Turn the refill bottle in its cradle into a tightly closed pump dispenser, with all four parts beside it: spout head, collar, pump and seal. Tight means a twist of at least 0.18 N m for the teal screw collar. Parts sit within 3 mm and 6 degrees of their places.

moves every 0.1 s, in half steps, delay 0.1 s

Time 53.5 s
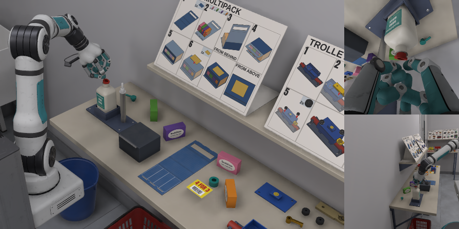C536 R445759663554584505561457566013t500486643i518494647m487483593r508503629l506492628e404673564

R502500490
R503500489
R503502489
R503504489
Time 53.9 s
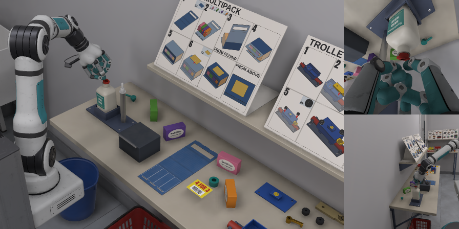C536 R446759662554584505561457566013t500486643i518494647m487483593r508503629l506492628e404672563

R503506492
R502504496
R500504497
R497504497
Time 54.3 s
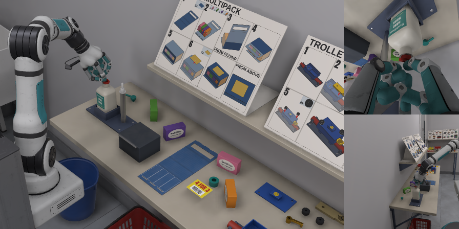C536 R446761661554584505561457566013t500486643i518494647m487483593r508503629l506492628e404672562

R497506497
R499506499
R499506499
R499504499
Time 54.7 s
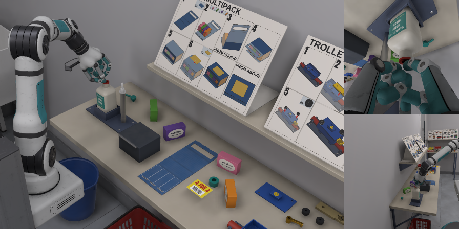C536 R446762661554584505561457566013t500486643i517494647m487483593r508503629l506492628e404672563

R499502499
R500502497
R500502497
Ri501500500
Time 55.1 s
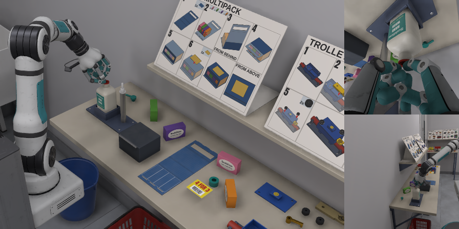C536 R445763661554584505561457566013t500486643i517495646m487483593r508503629l506492628e404673563

Ri502499501
Ri503499501
Ri504498502
Ri505497502
Ri506497503
R500502497i506496503
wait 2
R500504497i506495503
hold
Ri506494503
hold
Ri506493503
R500502497500500500500
Ri505493503
R502498496
R502492496i506494503
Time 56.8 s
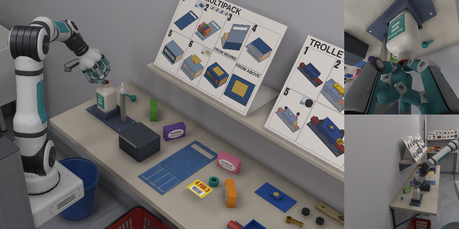C536 R445763661554584506561457566013t500486643i516494646m487483593r508503629l506492628e404673563

R502484496i506496503
R500478497i506499502
R500472497i501503500
R500470497i497504499
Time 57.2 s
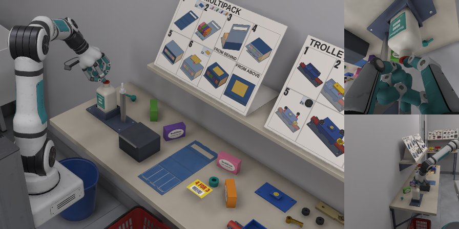C536 R445761661554584505561457566013t500486643i521490649m487483593r508503629l506492628e404672562

R500472497i496503498
R499480496
R499488496i498501499
hold
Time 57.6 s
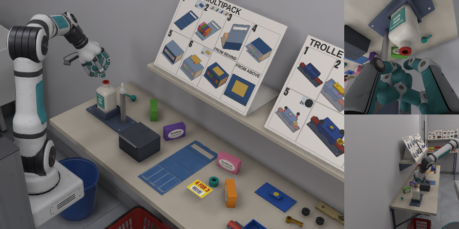C536 R445755661554584505561457566013t500486643i519494647m487483593r508503629l506492628e404672560

hold
hold
R506496495500500503500t500493503i504499500m522529550r484515516l478497516
R510494493501500507500t500490503i507498500m522530549r481519516l473496517
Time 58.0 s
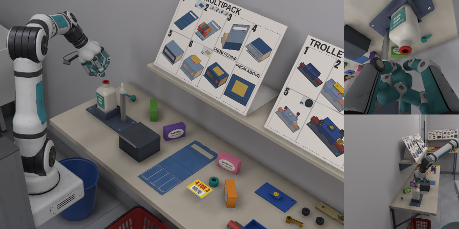C536 R445755661553584505561457566013t500486643i518494647m488484595r508504629l505492628e404672560

R515494489499500511500t500488502i509497500m528538540r481521514l472494515
R519494485498498515500m518525517r486510506l484498505
R522494485496498517500t500496500m510514507l491502503
R521494484499500517500m504505502
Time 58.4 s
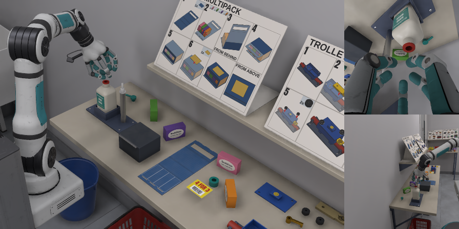C536 R448754659545589505565464567037t500473646i526492647m515520645r486523646l476489646e405671559

R521494484499500517500
R521492484498498515500t500499501
R519494485498498515500
R519496485499500517500
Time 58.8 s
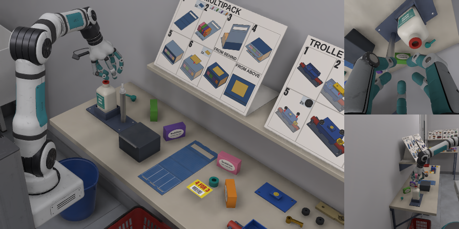C536 R452753656534594504568473568041t500472647i527491647m517523646r483523647l473491647e407671557

R522496485498500518500
R522496485496500517500
R520498487498500515500
R520498487498500515500
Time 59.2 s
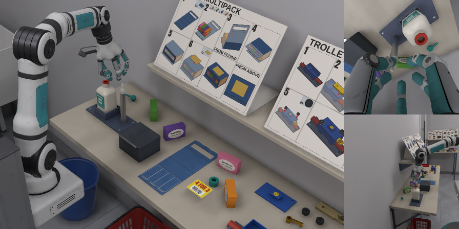C536 R456753653521598502571483569041t500471647i527491647m517523646r483523647l473491647e409671558

R520498487498500515500
R520498487498500515500
R520498487498500518500
R522498485499500517500
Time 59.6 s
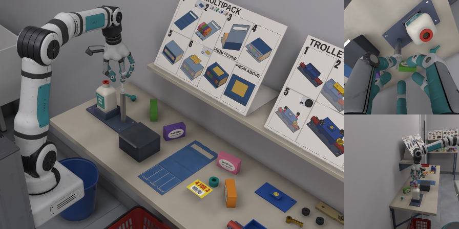C536 R460753651509600501572493569041t500471647i527491647m517523646r483523647l473491647e412672559

R518498487498500513500
R510496491500500508500
R505498493
hold
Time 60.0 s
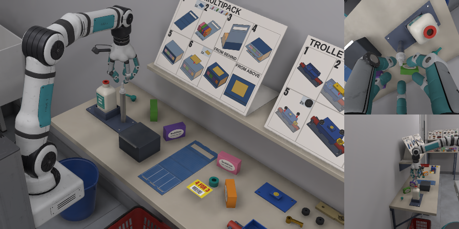C536 R463753649500600500572500569041t500471647i527491647m517523646r483523647l473491647e415673561

hold
R500504497499500501500
R500512497
R499518496
R496520493
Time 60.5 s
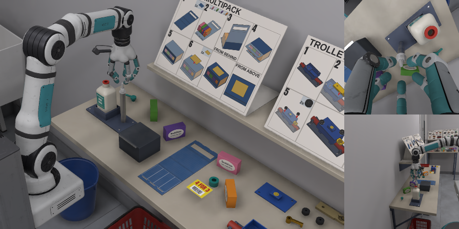C536 R463754649500600499572501569041t500471647i527491647m517523646r483523647l473491647e416673562

R496520493
R499518496
R500520497
R497522497
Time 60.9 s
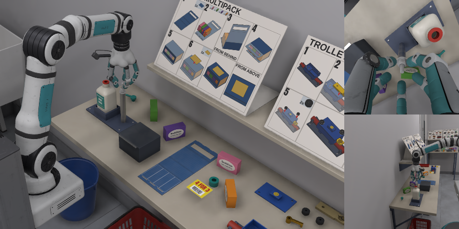C536 R463759649500600499572501569041t500471647i527491647m517523646r483523647l473491647e416673562

R497522497
R500520497
R500516497
R501512499
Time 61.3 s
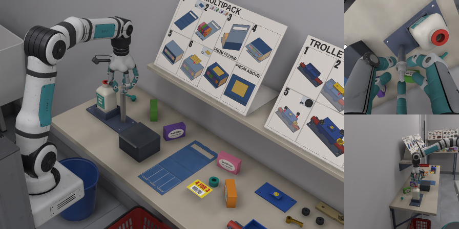C536 R462764649500600499572501569041t500471647i527491647m517523646r483523647l473491647e416674563

R500506497
hold
hold
hold
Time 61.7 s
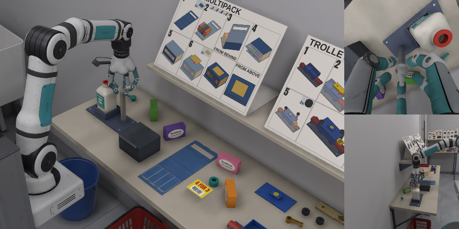C536 R463766649500600499572501569041t500471647i527491647m517523646r483523647l473491647e416674563

Rt500504500i497501500m498498500r502497500l504501500
Rt500508500i493502500m496495500r504494500l507503500
Rt500510500i490503500m494492500r506492500l510503500
Rt500511500i489504500m493491500r507491500l511504500
Rt500506500i489504500m493490500r507491500
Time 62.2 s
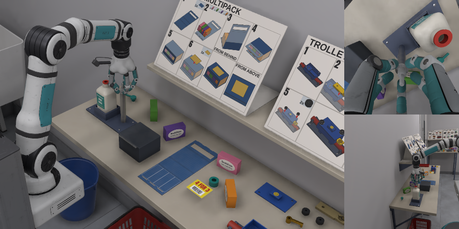C536 R463766649500600499572501569029t500479647i522493647m514519647r487518647l479493647e416674563

Rt500506499i494502499m497495499r503495499l506502499
Rt500505499i495501499m497495499r503496499l505502499
Rt500504497i494502496m497496496r504495496l506502496
Rt500507495i488504493m493491493r508490493l512504493
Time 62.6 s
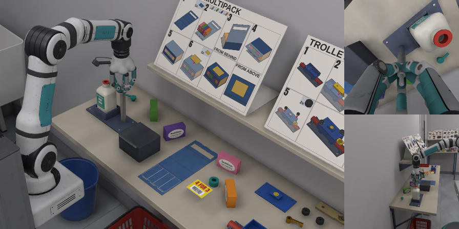C536 R463766649500600499572501569014t500486647i514496647m509512647r491512647l486496647e416674563

Rt500510494i484505490m491487491r510486490l515505490
Rt500509495i487505492m492490493r508489492l513504492
Rt500507497i489504494m494492495r506491494l510503494
hold
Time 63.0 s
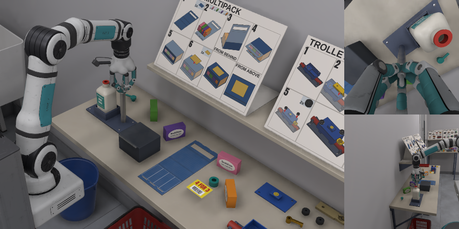C536 R463766649500600499572501569011t500487646i513496647m508511646r492511646l487496646e416674563

hold
hold
hold
R500496497
R500486497e501490501
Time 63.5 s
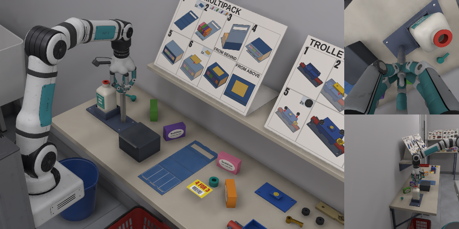C536 R463766649500600499572501569011t500487646i513496647m509511646r492511646l487496646e416674563

R500474497e501476501
R500462497e501464501
R500454497e501460501
R500448497e500458500
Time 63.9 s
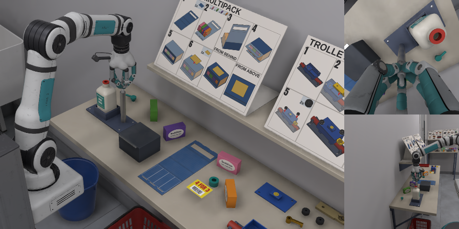C536 R463760649500600499572501569011t500487646i513496647m509511646r492511646l487496646e416669563

R500450497t500507496i489505494m493493495e500458500
R500454497e501458501
R500458497e501458501
R500454497e501458501
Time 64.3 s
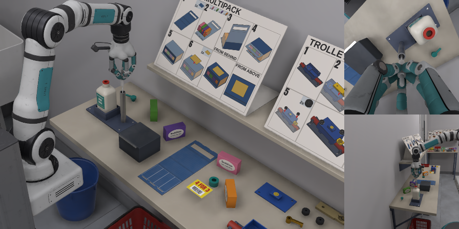C536 R463749649500600499572501569012t500487646i513496647m508512646r492511647l487496646e416660563

R500454497e501458501
R500456497e501458501
R502458496e501458501
R502456496e501458501
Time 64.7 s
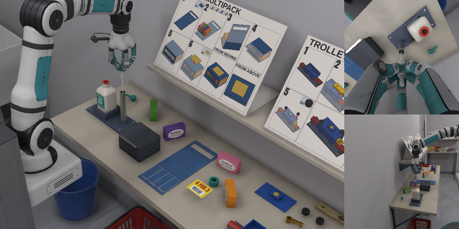C536 R463740649500600499572501569012t500487646i513496647m508512646r492511647l487496646e416650563

R500456497e501458501
R500456497e501458501
R499456496e501458501
R499458496e501458501
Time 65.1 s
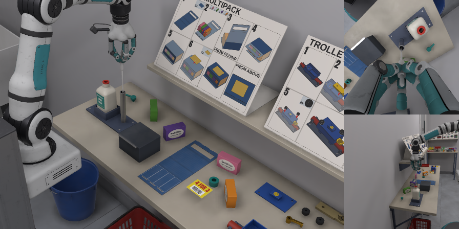C536 R463730649500600499572501569012t500487646i513496647m508512646r492511647l487496646e416641563

R500466497e501460504
R500480497e503472506
R500492497
hold
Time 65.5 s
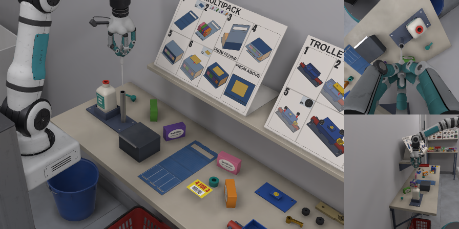C536 R463725649500600499572501569012t500487646i513496647m508512646r492511647l487496646e416633563

hold
hold
R500496494
R500496497
R494498503i489505493m494492495r507491494l510503495
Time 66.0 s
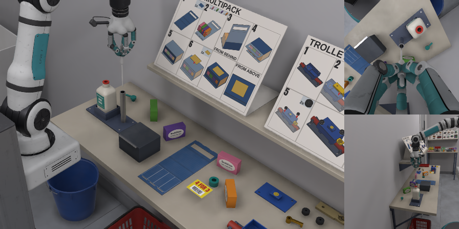C536 R463725649500600499572501569012t500487646i513496647m508512646r492511647l487496646e416633563

R485498508
R478498512
R475496514
R475498517
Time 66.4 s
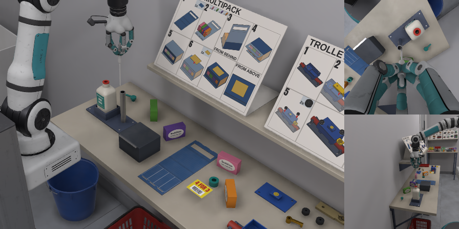C536 R460725651500600499572501569012t500487646i513496647m508512646r492512647l487496647e416633564

R474498519
R474500519
R472500517
R474502516
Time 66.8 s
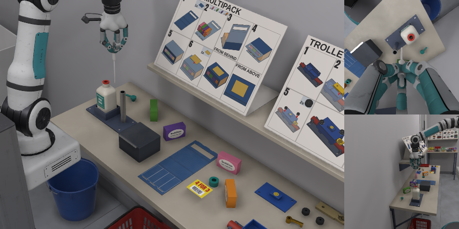C536 R454725656500600499572501569012t500487646i513496647m508512646r492512647l487496647e415634567

R475504517
R475506517
R477508516
R481508512
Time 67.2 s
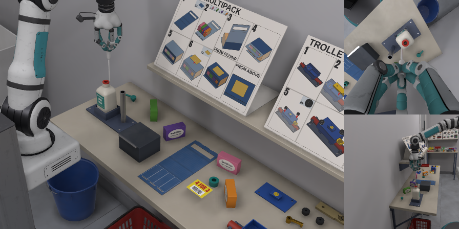C536 R448726660500600499573501569012t500487646i513496647m508512646r492512647l487496647e414634569

R485506508
hold
hold
hold
